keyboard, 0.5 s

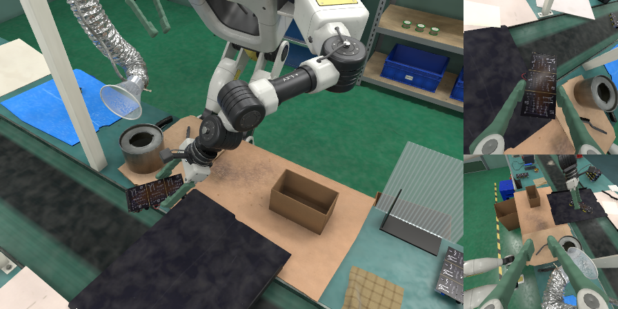R -216 504 1003, 47 72 -52, -67 -10 -74, 31. L -173 734 581, -60 80 0, -27 -20 94, 67. Camera 1658, 0 72 69, 100 0 0

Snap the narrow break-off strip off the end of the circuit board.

R> a7 f15 s13 k1 e1 j12 x8 L> d23 r57 w94 i14 e5 l3 x10
